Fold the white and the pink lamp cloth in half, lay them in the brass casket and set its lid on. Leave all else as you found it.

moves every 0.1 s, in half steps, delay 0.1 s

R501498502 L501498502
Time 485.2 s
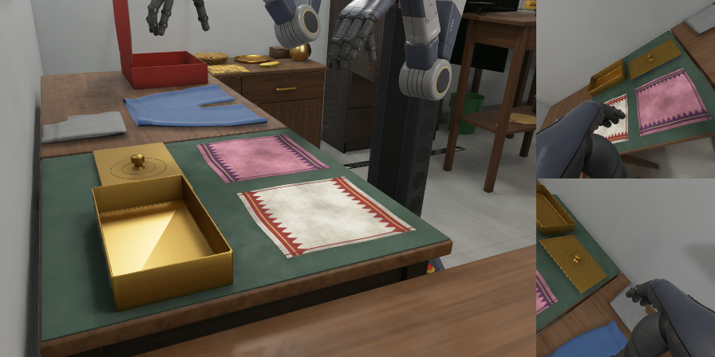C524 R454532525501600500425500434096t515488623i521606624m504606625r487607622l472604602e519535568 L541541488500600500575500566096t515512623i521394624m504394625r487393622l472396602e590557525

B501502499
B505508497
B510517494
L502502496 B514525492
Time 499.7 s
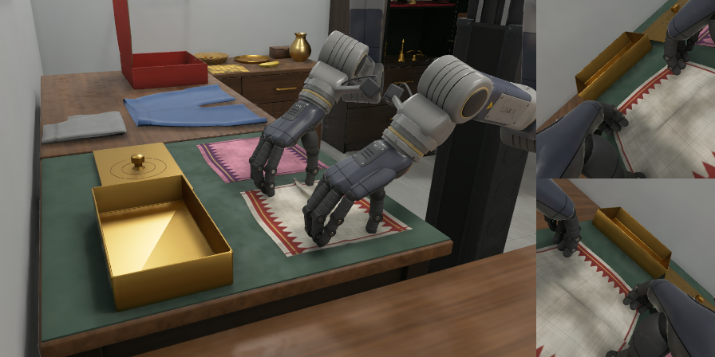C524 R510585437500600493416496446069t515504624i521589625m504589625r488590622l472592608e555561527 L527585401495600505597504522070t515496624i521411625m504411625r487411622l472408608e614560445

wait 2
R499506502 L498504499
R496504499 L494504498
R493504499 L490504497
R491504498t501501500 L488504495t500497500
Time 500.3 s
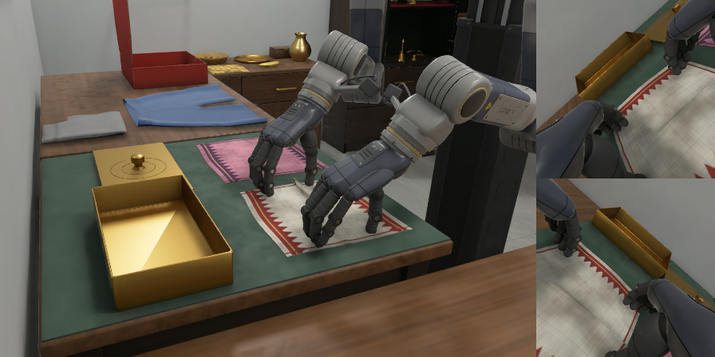C524 R509585437500600493416496446071t515503625i521589625m504589625r488590622l472592608e555561526 L526585401495600505597504522073t516499624i521411625m504411625r487411622l472408608e613560445

R491504498 L487504494t499494500
R491504498t500504500 L485502496t499492500
R488504498t500506500 L484502494t498491500
R488504498t500508500 L485504496t499492501
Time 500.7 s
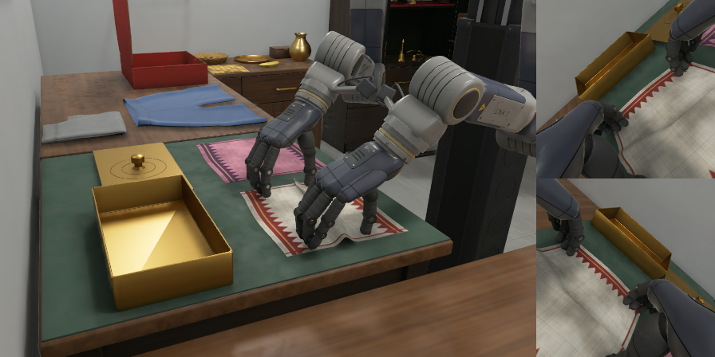C524 R508585436500600493416496446075t516499624i521589625m504589625r488590622l472592608e555561525 L523585399495600505597504522073t516499624i521411625m504411625r487411622l472408608e611560443

Rt499509500 L490504497t499492501
Rt499510500
Lt499489501
Rt499509500 Lt499488500
hold
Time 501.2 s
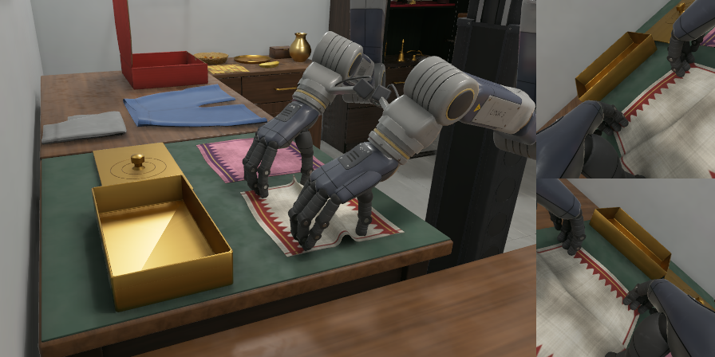C524 R507585436500600493416496446071t516503624i521589625m504589625r488590622l472592608e555561524 L522585399495600505597504522074t515500624i521411625m504411625r487411622l472408608e610561442

Rt499506501r500494500l500495501 Lt499494501i500501500m500501500r500505500l500506501
Rt500511501i500496500m500498500l500494501 Lt500487500i500507500m500504499r500507500l500507501
R496506499t500504501i501500500m500499500r500496500l500497500 Lt500497500i500501500m500500499r500503500l500503500
Rt500512500i500497500m500498500r500499500l500499500 Lt500485500i500505500m500502500r500502500l500501500
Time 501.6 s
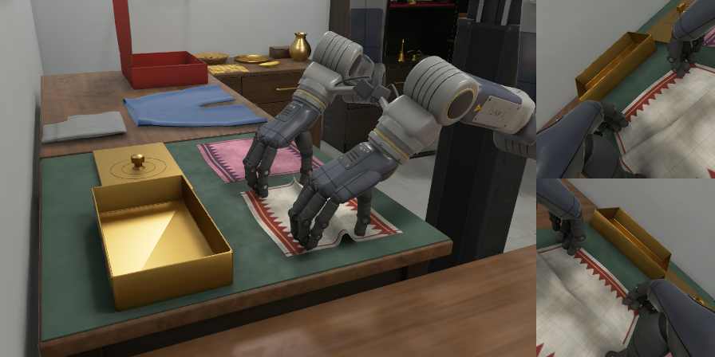C524 R507585436500600493416496446069t515504624i521588625m504589625r488585622l473587609e555561524 L522585399495600505597504522070t515498624i521413625m504412625r488415622l473414609e610561442

R496506502t501521499i500493500m500496500 Lt500498500i500499500r500498500l500499500
Rt501530497i499488500m500494499 Lt500490500i500505500m500503500r500504500l500503500
R496504502t499500500i500501500m500499500r500501500l500501500 Lt500498500i500499500m500501500r500498500l500501500
Rt499493500l500502500 Lt500491501i500503500m500501500r500504500l500504500
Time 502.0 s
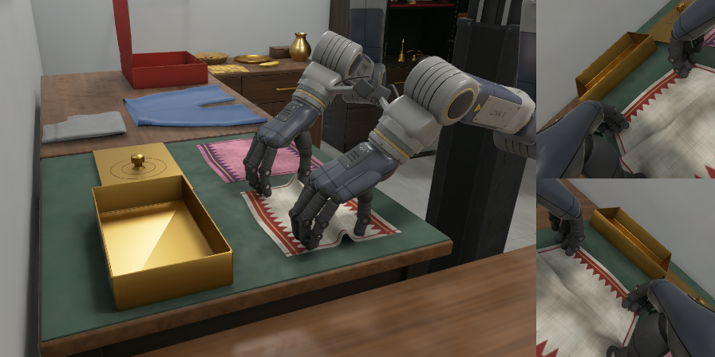C524 R507585436500600493416496446052t516515624i521580626m504584625r488585622l473586609e555561524 L522585399495600505597504522067t515497624i521416625m504414625r487416622l472415609e610561442

Rt499486501 Lt500494500i500497500r500497500l501498500
Rt499488500 Lt500492500i500498500
Rt499488500 Lt499491500
R503506503t499488500 L500502500t499489500l500498500
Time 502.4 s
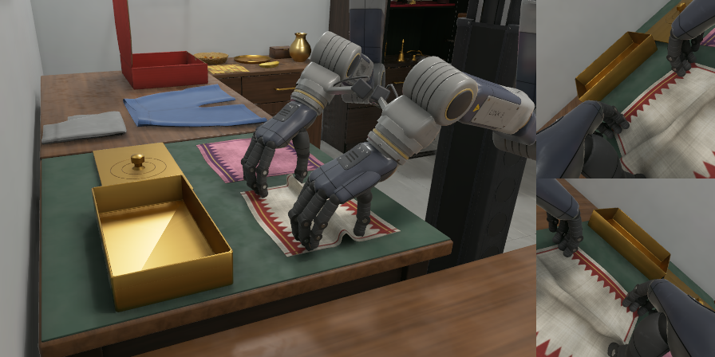C524 R506585436499600493416495446057t515513624i521585626m504585625r488585622l472588609e555561524 L522585399495600505597504522068t516498624i521416625m504415625r487415622l473415609e609561442

Rt500498500r500495500l500494500 Lt499494501i500501500r500505500l499504500
Rt500508500i500496500m500498500 Lt500485500i500507500m500504500r500507500l499506500
Rt500499500i500499500m500499500r500497500l500497500 Lt500496500i500501500m500500501r500504500l500502500
Rt501510500i500495500m500496500r500497500l500499500 Lt500483500i500505500m500503500r500502500l500501500
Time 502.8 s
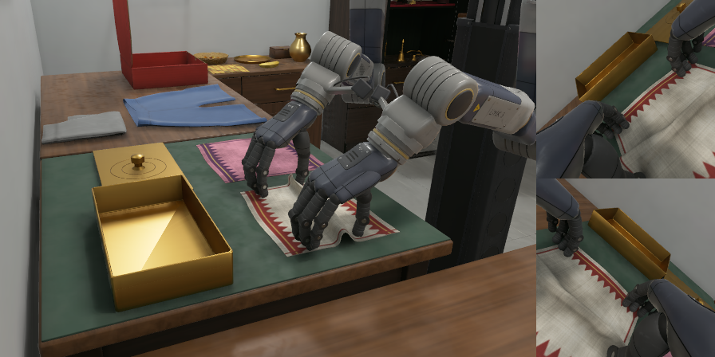C524 R506585436499600493416496446058t515511624i521584626m504585625r488582622l473583610e555561524 L522585399495600505597504522064t515496624i521417625m504416625r487419622l472418609e609561442

Rt500501500i500499500m500498500r500501500l500502500 Lt500499500i500499500r500498500l500498500
Rt501505500i500497500r500497500l500498500 Lt500489500i500505500r500503500l500504500
Rt500499500i500500499m500499500r500502500l500501500 Lt500499500i500499500r500498500l500499500
Ri500500499 Lt500491500i500504500m500502500r500505500l500504500
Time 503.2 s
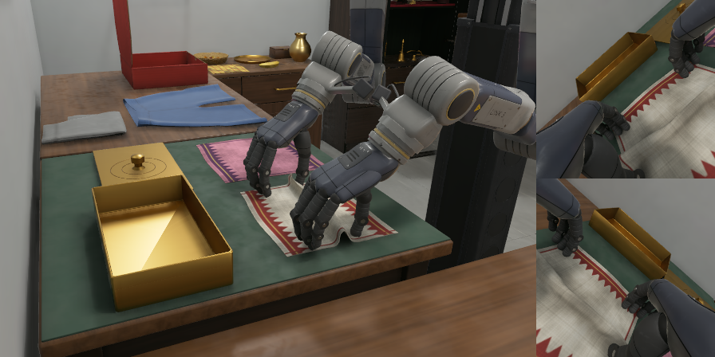C524 R507585436500600493416496446054t515513625i521581626m504582625r488580622l472583610e555561524 L522585399495600505597504522058t515492624i521420625m504419625r487420622l472418609e610561442

R499504502t501500500i500499500r500497500l500497500 L499506502t500497500i500501500m500501500r500502500l500501500
Rt501507500i500496501m500499500r500495500l500495500 Lt500496500r500503500l500503500
Rt500502500i500498501m500498500r500498500l500500499 L500504500t501483499i500507499m500504500r500503500l500503500
Rt500507500i500497500r500497500l500497500 Lt500494500i499500500m500503500r500499500l500499500
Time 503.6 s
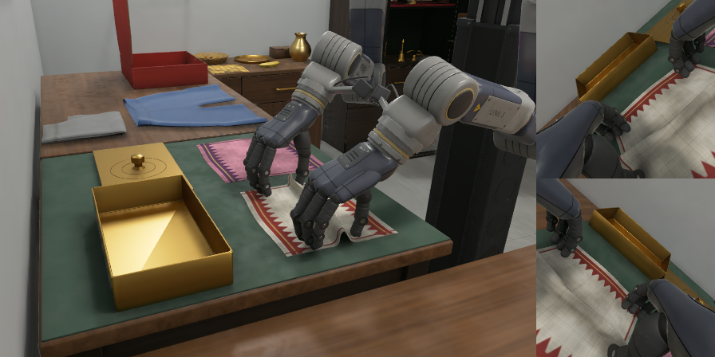C524 R507585436499600493416496446053t515512625i521579625m504581625r488578622l472580610e555561524 L522585399495600505597504522056t515493624i521423626m504420625r488423622l472421609e610561442

Rt501517498i500493499m500495499r500497500 Lt500492500i500503500m500501500r500503500l500502500
R499506502t500502500i500499500m500499500r500499500l500498500 Lt501481498i500508499m500504499r500506500l500505500
Rt500501500i500502500m500499500r500502500l500502500 Lt500493500i500503500m500501500r500503500l500503500
Lt500496500i500494500m500499500r500496500l500496500
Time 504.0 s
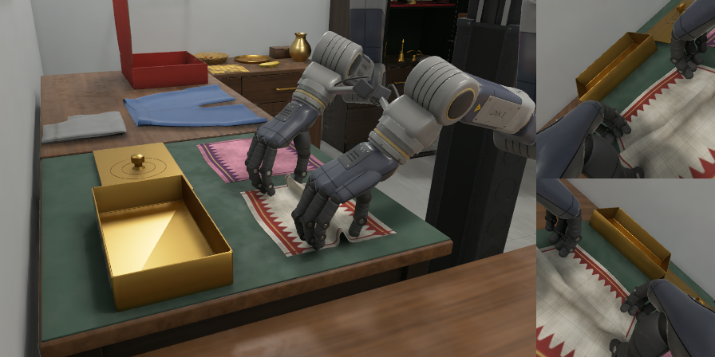C524 R507585436499600493416496446042t515519624i521574625m504578625r488575622l472577609e555561524 L522585399495600505597504522047t515488624i521428625m504423625r488427622l472424609e610561442

Rt500499500i500499500m500498500r500497500l500497500 Lt500499500i500498500m500499500r500500499l500501500
Rt500506500i500496500m500499500r500495500l500494500 Lt500493499i500504499m500501500r500505500l500506500
Rt500501500i500499500m500499500r500498500l500499500 Lt500499500i500499500m500500501r500502500l500502500
Rt500505500i500498500m500499500r500497500l500497500 Lt500490499i500501500m500502500r500502500l500501500
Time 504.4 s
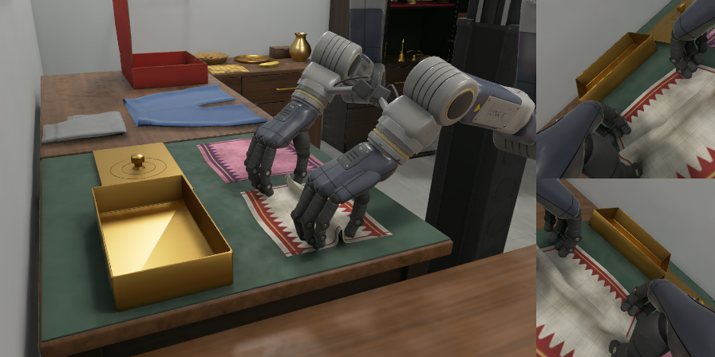C524 R507585436499600493416496446043t515517624i521575625m504577625r488574622l472576609e555561524 L522585399494600505597504522043t515484624i521428625m504424625r488428622l472427609e609561442

Rt501514497i500493499m500496499r500497500 Lt500498500i500498501m500501500r500497500l501496500
Rt500501500i500499500m499500500r499500500l501500500 Lt500494500i500501500r500502500l501502500
Rt500509499i500497500m500498500r500498500l500498500 Lt500487498i500505499m500503499
Rt500497501i500503501r500503500l500502500 Lt500498500i500499500m500501500r500498500l500498500
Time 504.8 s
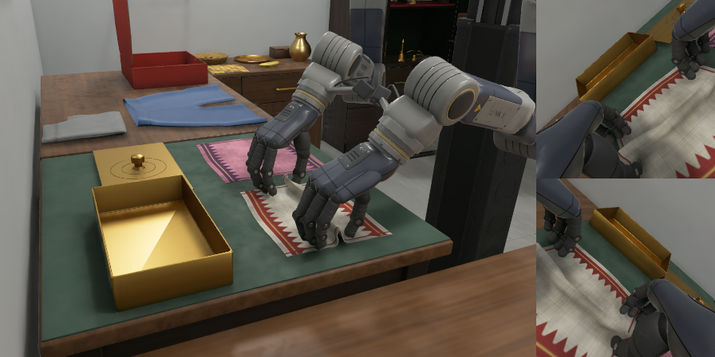C524 R507585436499600493416496446034t515523624i521570625m504574625r488571622l472573609e555561524 L522585399494600505597504522042t515483624i521428625m504425625r487428622l472426610e610561442

Rt500502500i500498500m500496500r500498500l500498500 Lt500493499i500502500m500501500r500502500l500502500
Rt500498500m500496500 L499504502t500502501i500499501m500500501r500501500l500501500
Rt500503499m500501500r500495500l500495500 Lt500499500r500503500l500503500
Rt500501500m500499500r500499500l500499500 Lt501486498i500506499m500503500r500502500l500502500
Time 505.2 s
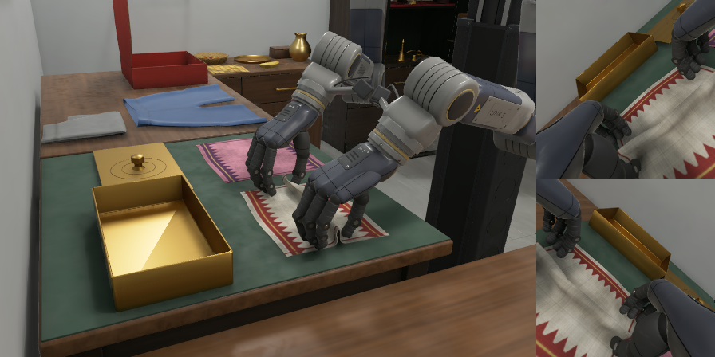C524 R507585436499600493416496446034t515522624i521570625m504571625r487570622l472572609e555561524 L522585399494600505597505522036t515479624i521430625m504427625r488430622l473428610e610561442

Rt500504500i500498500r500497500l500496500 Lt500496500i500501500m500504500r500499500l500500499
Rt501512498i500494499m500496499 Lt501489498i500505499m500503499r500503500l500503500
Rt501521495i500490498m500495499r500497500 Lt500502500i500498500m500501500r500499500l500498500
Rt500501500i500501500m500501500r500501500l500501500 Lt500495500i500502500m500501500r500504500l500504500
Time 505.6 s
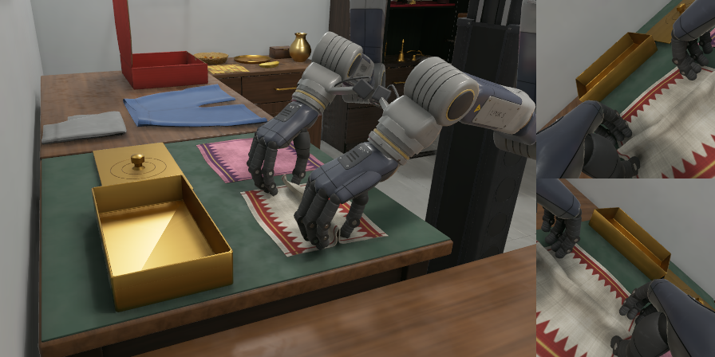C524 R507585436499600493416496446030t515523624i521567625m504570625r487567622l472568609e555561524 L522585399494600504597505522030t515476624i521433625m504430625r487432622l473430609e610561442

Rt500502500i500498500m500498500r500496500l500497500 Lt500500501i500499501r500502500l500502500
R500502500t501509498i500493499m500496500l500496500 L502504501t500496500i500502500m500504500
R502504501t501517495i500488497m500493499 Lt501490498i500504499r500503500l500503500
R502506501t501514496m500494499r500497500l500497500 Lt500498500i500501500m500501500r500499500l500499500
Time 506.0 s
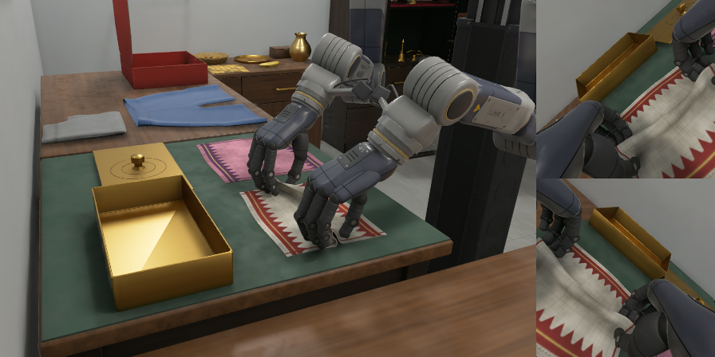C524 R506585436499600493416495446017t516534622i521563624m504568624r487564622l472566610e555561525 L521585399494600505597505522030t515477624i521433625m504431625r488434622l472432609e610561442

Rt500504499i500496499m500495499r500496500l500496500 Lt500493499i500502500m500501500r500503500l500503500
Rt500498501i499498500m500497500 Lt501484496i500506499m500503499l500503500
Rt499495502i499500500r500497500 Lt500496500i500501500m500501500r500502500l500502500
Rt499493503i500501501m500498501l501498500 L500502500t501490498i500503499m500503499r500503500l500503500
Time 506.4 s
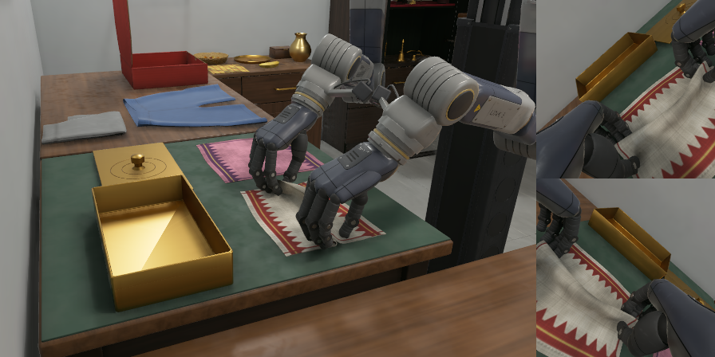C524 R506586436498600492416495446002t516543620i521557624m504564624r487559622l472561609e555561525 L522585399495600505597504522021t515472624i521438625m504435625r488437622l472435609e610561442

R503506503t500498501i500499500m500497500r500498500 L502500501t499501502i500500501m500503501r500501500l501500500
Rt500503499i500497499m500496500 L502502501t500494499i500503500m500501500r500502500l500502500
Rl500499500 L502504501t502482493i500510497m500505498r500503500l500503500
Rt500501500i500498500 Lt502477490i499513495m500507497r500504500l500504500
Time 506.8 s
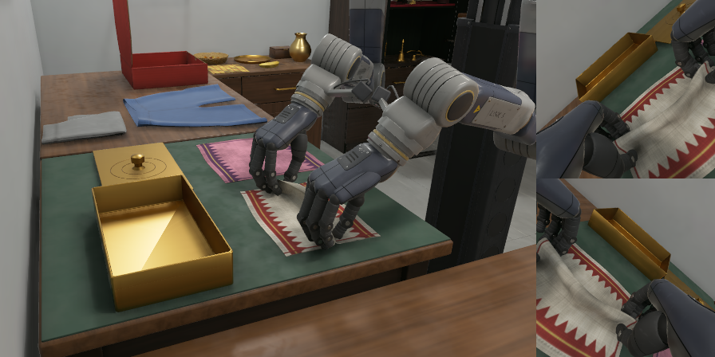C524 R506586436498600492416494446004t516540621i521556624m504563624r487557622l473559609e555561525 L522585399494600505597505522013t515466624i521440625m504437625r488439622l473437609e610561442

Rt501507498i500496499m500495499 Lt503477490i499513495m500508498
Rt502518492i500490496m501492498r500499500 L502502501t503481491
Rt503521490i499487495m501491498l500499500 Lt503481491i500514495m500504499r500502500l500502500
R505506504t503519491r500498500 L502504501t503483492m500505499r500503500l500503500
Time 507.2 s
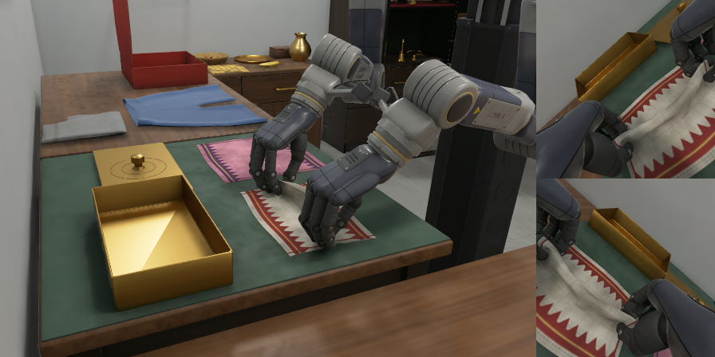C524 R506586436498600492416494446001t516543621i521555624m504561624r487556622l473558609e555561525 L521586399494600505597505522000t515455620i520443624m504443623r488443622l473441609e610561442

Rt503517492i499487495l500498500 Lt503486494i499513496m500504499
Rt503515494i500488496r500498500l500498500 Lt502488495r500502500l500502500
Rt504521490i500484494m500492498r500498500l500498500 Lt503481491i498516494m500506498r500502500l500502500
Rt504522488i499483493m500492497l500498500 L503506500t504478489i499518493m500506498
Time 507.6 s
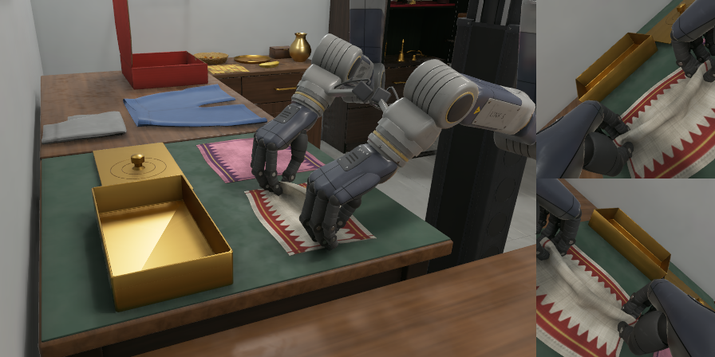C524 R506586436498600492416494446000t515544621i521556624m505558624r487554622l472556610e555561525 L521586399493600504597505522000t515455620i521443625m504444623r488446622l472444609e610561442

Rt504523488i498482493m500491497r500498500l500498500 Lt504477488i499518492m501507497l500502500
Li499519492r500501500
Rt505523488i499481492r500498500l500499500 Lt504477488r500502500
Rt505524488m501491497l500498500
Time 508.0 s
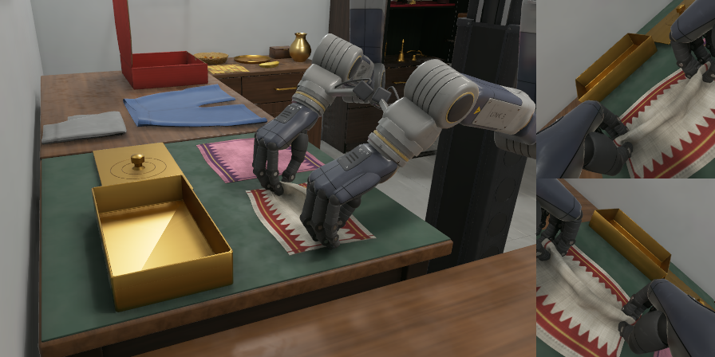C524 R507585435499600492416494446000t514545621i520555625m504556624r487552622l472554610e555561525 L521585399493600505597506522000t514454621i520443625m504445624r488448622l472446609e610561442

Ri500481492 Lm500507497l500501500
Rt506524487
Rt505525487r500499500
Ri493485493m500490496l500499500
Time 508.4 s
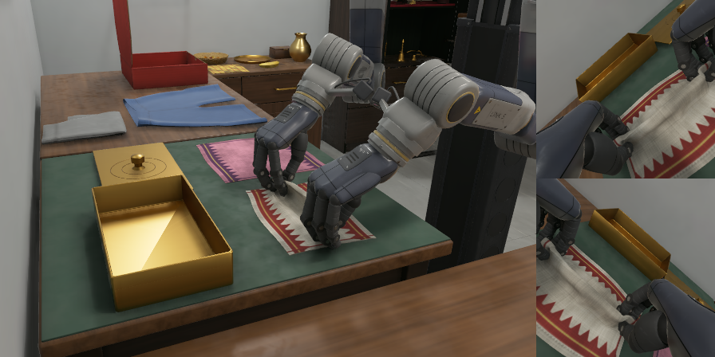C524 R506585436498600492416495446000t514546621i527550624m505556625r487551622l472552610e555561525 L521585399493600504597506522000t515454621i520443625m504444624r488449622l472447609e610561442

Rr500499500
hold
R499504504r500499500 L503502500500500497500
R502494504503502497500 L504492501501500496500
R502484504504502495500 L504482501501500496500t504476488
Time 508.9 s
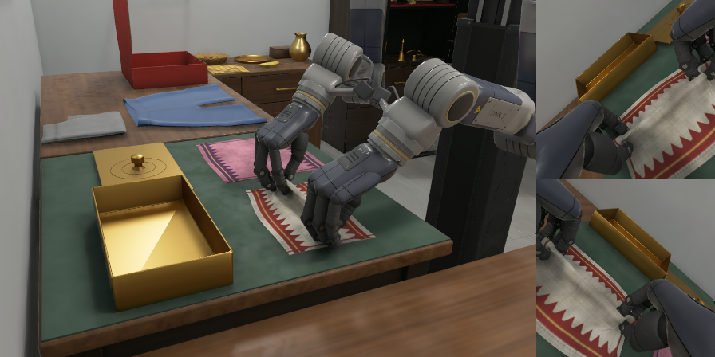C524 R507585436499600492416495446000t513547621i527549624m504557625r487549622l472551610e555561525 L522585399494600504597505522000t515454621i520443625m504444624r488449622l472447609e610561442

R503474505502500494500t506523487m501488495 L504474501501500496500m501508497
R505468507502500494500l500499500 L507470504500500494500t504476487i499520491
R505466507504500495500 L506468505500500494500i499521491r500501500l500501500
R506466508503500497500 L509466508m500509496
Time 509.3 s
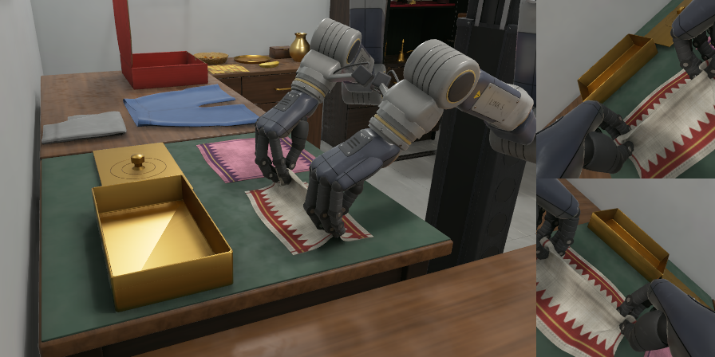C524 R507580437503600495416500446000t513548620i527549624m505558626r487549622l472550610e555561521 L523580399498600505598501522000t517453621i526444625m505444625r488449622l472447609e608561440

R512464507 L514464509t502476487i492518492
R518464510 L516462509i490515493m500509496
R524466509 L520462507i490516493
R524468509 L523466506i493518492r500501500l501501500
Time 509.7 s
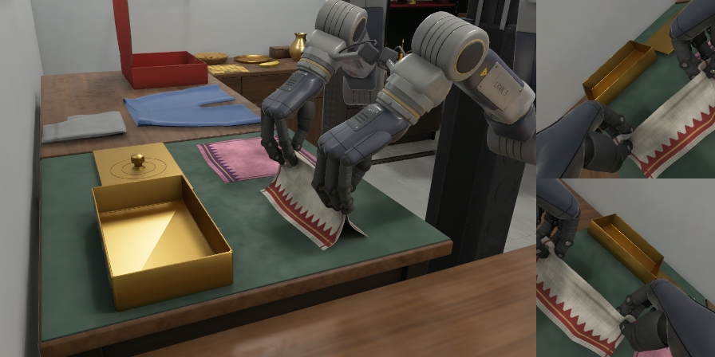C524 R510572438504600496416501446000t513548620i527549624m505558626r487549622l472550610e555560518 L526572401499600505598500522000t514451620i522444626m504444625r488450622l472448609e606561439

R522470511r500499500 L525472508i500522491m501512495
R521472512 L526476509
R521476512 L525480511i498522490
R524482512 L525484511t505476487r500501500l500501500
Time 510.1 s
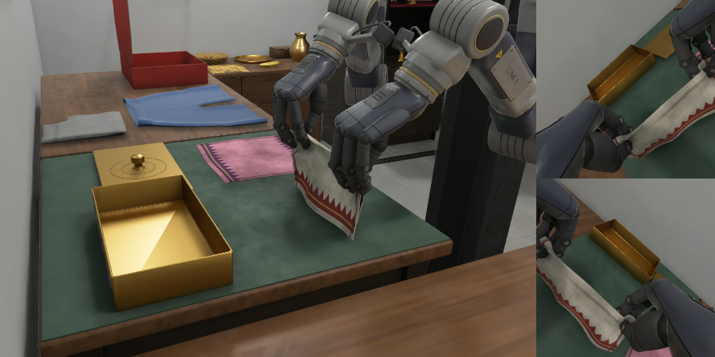C524 R515565440504600496416501446000t513548620i527549624m505558626r487548622l472550610e555560517 L531566403499600505598500522000t515452621i525445626m503444626r488451622l473449609e606561439

R528488513 L528486510
R527490512 L529488509t506477487i498522490
R522494511 L523490506
R515496510 L517494504
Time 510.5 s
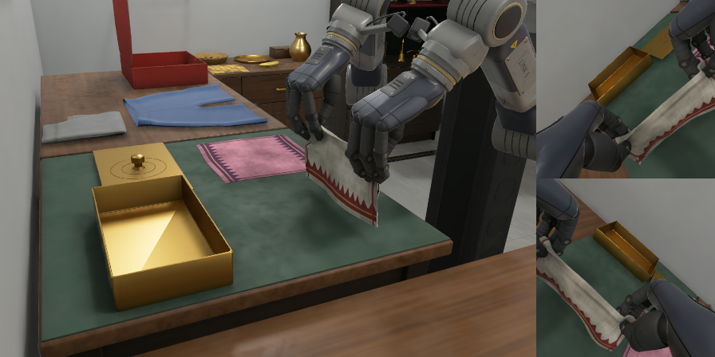C524 R521563442504600496416501446000t513548620i527549624m505558626r487548622l472550610e556560518 L536563405499600505598500522000t513451621i521444626m503444626r488452622l473450609e609561442

L509498502m502512494
hold
R500502503
hold
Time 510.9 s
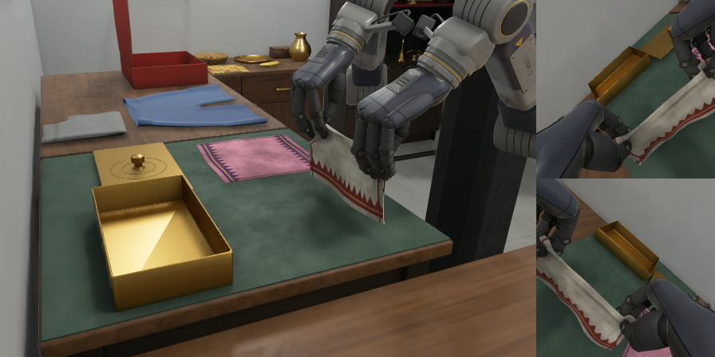C524 R522562443504600496416501446000t513548620i527549624m505558626r487548622l472550610e556560519 L538562405499600505598500522000t513451621i522444626m503444626r488452622l473450609e610561442

R500500503
hold
hold
hold
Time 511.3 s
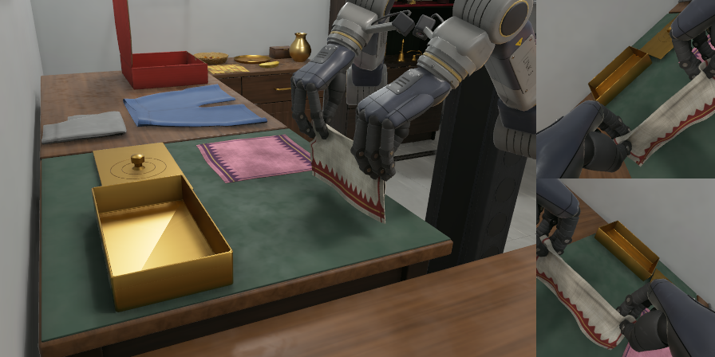C524 R522563443504600496416501446000t513548620i527549624m505558626r487548622l472550610e556560519 L538562405499600506598500522000t513451621i522444626m504444626r488452622l473450609e610561442

hold
hold
hold
hold
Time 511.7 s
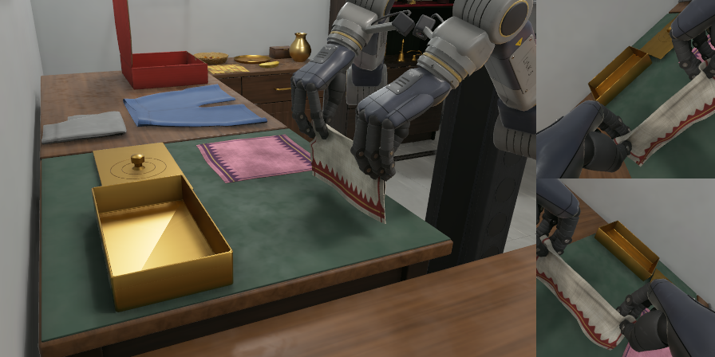C524 R522563443504600496416501446000t513548620i527549624m505558626r487548622l472550610e556560519 L538562405499600506598500522000t513451621i522444626m504444626r488452622l473450609e610561442

hold
hold
hold
R496508499500500497500 L497508497500500497500
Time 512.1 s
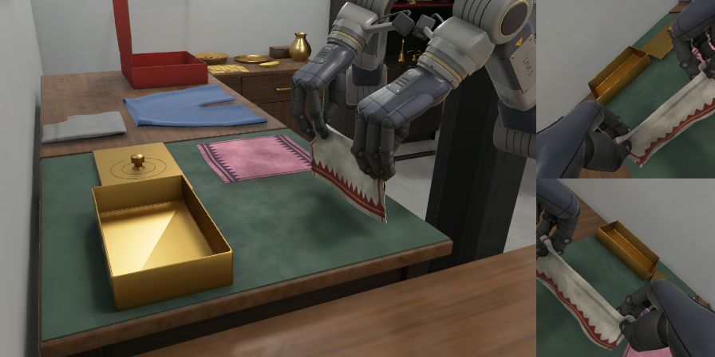C524 R522563443504600496416501446000t513548620i527549624m505558626r487548622l472550610e556560519 L538562405499600506598500522000t513451621i522444626m504444626r488452622l473450609e610561442

R491516498502500494500 L493518496502500494500
R487522497502500491500 L488522495505500494500
R484524494501500490500 L484522494506500492500
R482526493502500488500 L481524495506500490500
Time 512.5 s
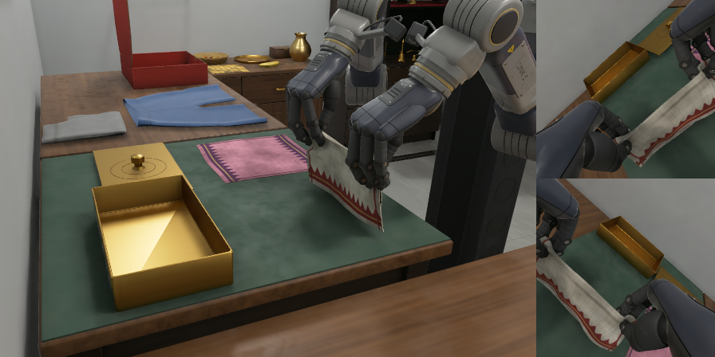C524 R521566442509600497416506446000t513548620i527549624m505558626r487548622l472550610e556560519 L536566405503600508597495522000t513451621i522444626m504444626r488452622l473450609e608561441

R481524492505500488500 L480524496505500488500
R476524491506500487500 L475522492506500487500
R474524491504500485500 L472522490506500487500
R471522491504500485500 L471522488506500484500
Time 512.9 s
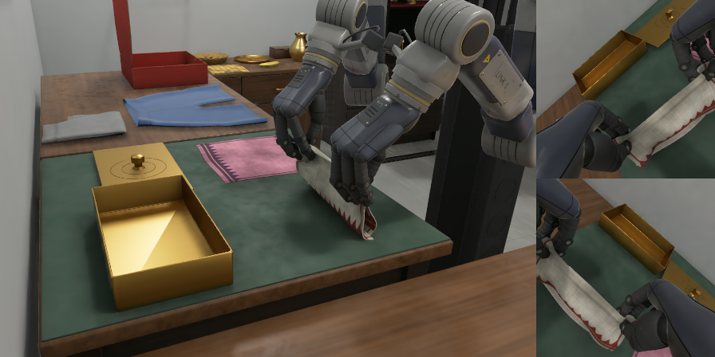C524 R516572440519598501417517447000t513548620i527549624m505558626r487548622l472550610e555560515 L531572403513598513596484521000t513451621i522444626m504444626r488452622l473450609e602561436

R471520491506500484500 L472520490506500484500
R471520491506500484500 L474520491506500484500
R471520491506502484500 L476522491506498484500
R472520492506502484500 L478520489506498487500
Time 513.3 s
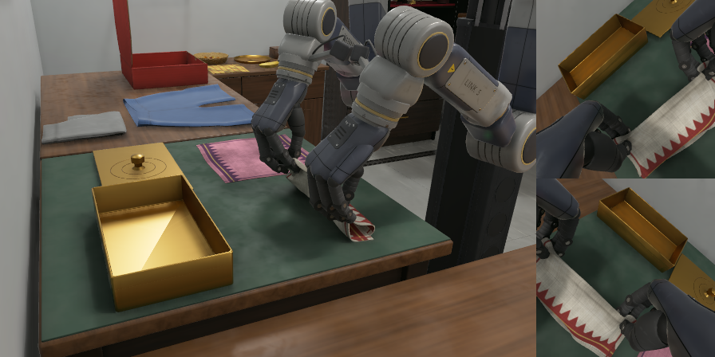C524 R510577438531595505420530448000t513548620i527549624m505558626r487548622l472550610e553558508 L525577401526595518593471520000t513451621i522444626m504444626r488452622l473450609e594560430

R475520492506500487500e490486463 L478518489506500487500
R475518492506500487500 L476516491506500487500
R478514492506500487500 L476514491504500485500
R478514492505500488500 L478514492504500485500
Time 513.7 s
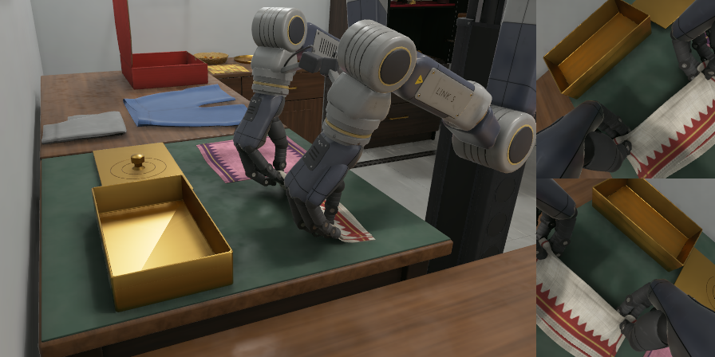C524 R505581435542590510424541450000t513549620i527549624m505558626r487548622l472550610e550555499 L520581398536591523590460519000t513451621i522444626m504444626r488452622l473450609e586558425

R480512493503500490500 L480512493505500488500
R483510496503500490500 L482510493504500493500
R488508498502500491500 L487508494502500494500
R496504499501500496500 L493502499501500496500
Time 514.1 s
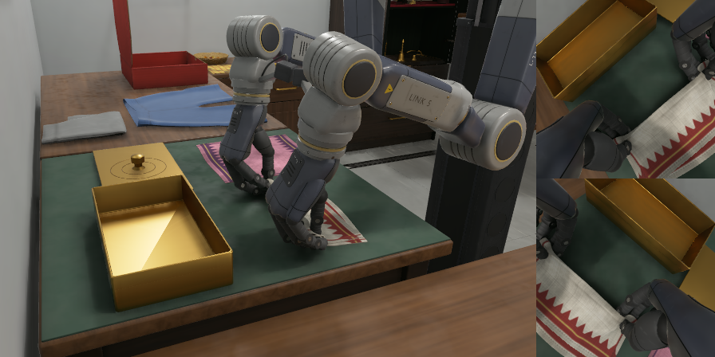C524 R501584434550586513428550451000t513549620i527549624m505558626r487548622l472550610e546552493 L516584396544586526586452517000t513451621i522444626m504443626r488452622l473450609e579555421

R499500502 L499500502
hold
hold
R497498500t506522488 L500496500m501512494
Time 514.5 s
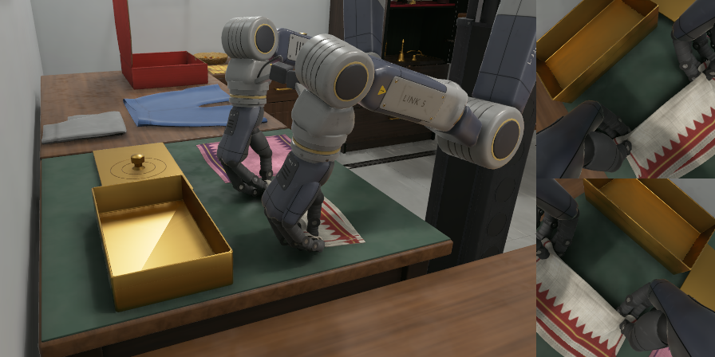C524 R500584433551585513429551452000t513548620i527549624m505557626r487548622l472550610e545551492 L515584396545586526585450517000t513451621i522444626m504443626r488452622l473450609e578554420

R496494499t504514493i493492496m500491496r500503500l500503500 L497492500t504485493i498517493m501509496r500497500l499497500
R496494499499500502500t502493501i494506500m499502498r499514501l499510501 L494492498499500502500t503506501i499501498m501497498r500490500l499491500
R493494499499500504500t502478504i497517501m499511499r500517500l499518501 L493496496499500504500t502523504i499489499m501489499r500480500l498480501
R488496498498500509500t505474505i499517501m500511499r500517499l501518500 L490496497496500507500t502526504i499487499m500488499r500485500l500485500
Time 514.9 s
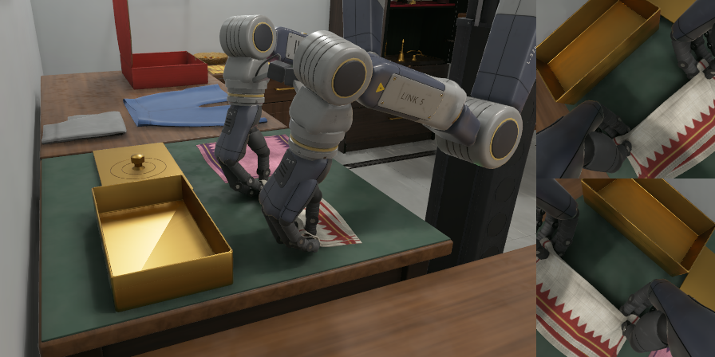C524 R499583433550585513428550452000t511546620i522554624m504560626r487557622l471557610e545550492 L514583396544586526586451517000t514454621i521442626m504441626r487445622l472444610e577554419

R487496494494500513500t503480503i499515501m500509500 L488496498495500512500t501521502i500488500
R484498494491500516500t501493500i499506500m500503500l501505499 L484498497493500518500t500507500i500495500r500495500l502495499
R480498496492500519500t500499500 L481500492492500519500i500499500
R478498495490500521500i500499500 L479498490490500521500i500501500
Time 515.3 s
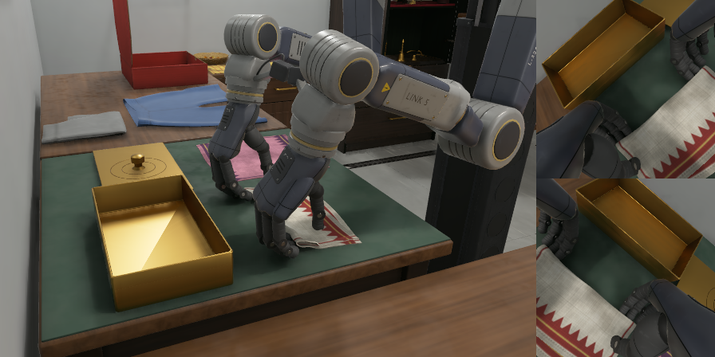C524 R495583431541591509423540450031t515523624i521570625m504570625r487569621l472572610e545551493 L510583394535591522590461519032t515477624i521430625m504430625r487431622l472430609e579555420

R480496493490500521500 L479496490490500521500t500499500l500499500
R483490496492500522500t500501500 L479488490492500522500m500501500
R483484499492500522500 L484480491492500522500
R487472500490500521500 L491470495490500521500
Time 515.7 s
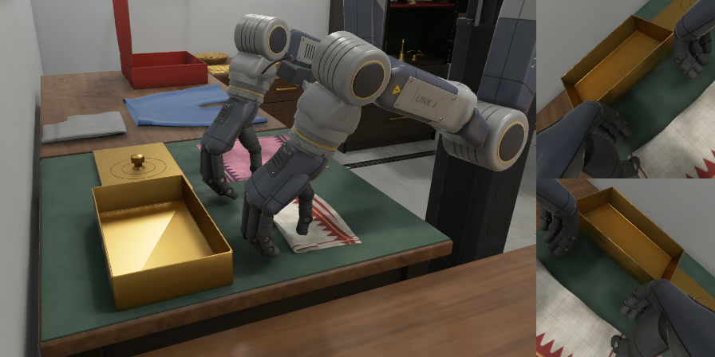C524 R490582430525597503418523448030t515524624i521569625m504570625r487570621l472572609e547553497 L505581391520597516595477521030t515476624i521431625m504431625r487430622l473428609e581556422

R494466500492500519500 L494464498492500519500
R499476502495500512500 L497476500495500512500
hold
hold
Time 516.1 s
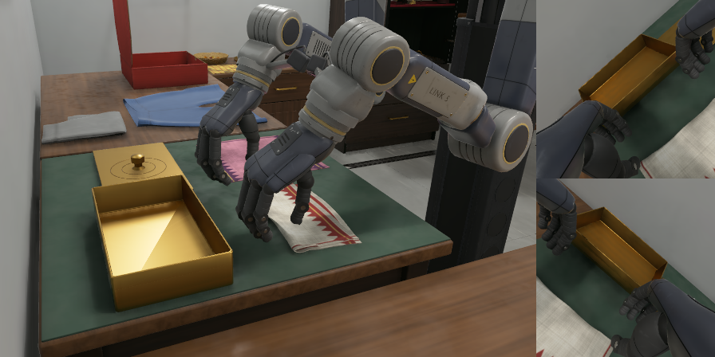C524 R488576429514599499416511447030t515524624i521569625m504570625r487570621l472572609e548555499 L503576390509599511597489522030t515476624i521431625m504431625r487430622l473428609e584557423

hold
R503496518499500502500t500498500i500502500m500501500r500502500l500502500 L501494517499500502500t500501500i500498500m500498500r500498500l500498500
R504490535500500503500t500496500i500504500m500503500r500504500l500504500 L503490534497500503500t500504500i500496500m500496500r500496500l500496500
R504488545500500503500m500503500 L504488545497500503500m500496500
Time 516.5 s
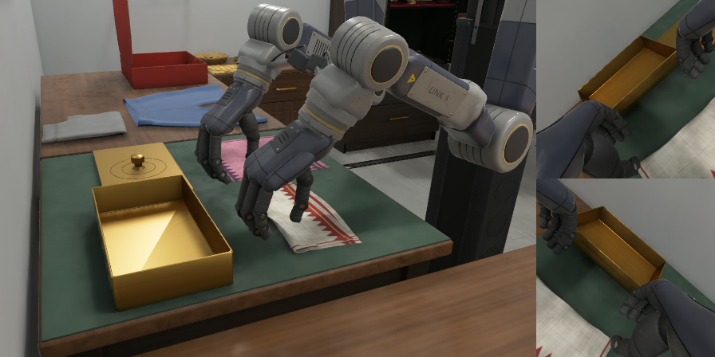C524 R488576432514599499416511447032t515523624i521570625m504570625r487571621l472573610e548555501 L503575392508599511597490522032t515476624i521430625m504430625r487429622l473427609e584557424

R502490551499500504500t500497500i500504500m500504500r500504500l500503500 L503490549497500503500t500504500i500496500m500496500r500497500l500496500
R501490555499500504500t500497500i500503500m500504500r500503500l500503500 L503492555496500505500t500504500i500496500m500496500r500497500l500496500
R501490561499500504500t500496500i500503500r500503500l500503500 L504492561496500505500t500504500i500496500m500496500r500496500l500496500
R503492565500500506500t500495500i500504500m500504500r500504500l500504500 L504494566497502503500t500505500i500496500m500496500r500495500l500496500
